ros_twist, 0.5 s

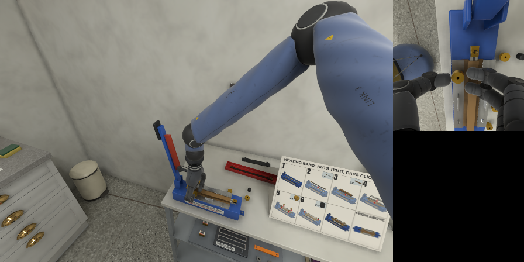R 652 104 84, 0 0 -100, 97 -26 0, 25, tips 0 -25 159, 15 23 160, -15 23 160. Camera 146 13 772, 83 14 -54, 16 -99 0

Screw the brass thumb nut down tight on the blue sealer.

twist: {linear: {x: 0.000, y: 0.000, z: 0.000}, angular: {x: 0.00, y: 0.00, z: 0.00}}
gripper: {position: 0.013}
thumb: {thumb_x: 0.000, thumb_y: 0.010, thumb_z: 0.000}
index: {index_x: 0.000, index_y: -0.014, index_z: 0.000}
middle: {middle_x: 0.000, middle_y: -0.014, middle_z: 0.000}
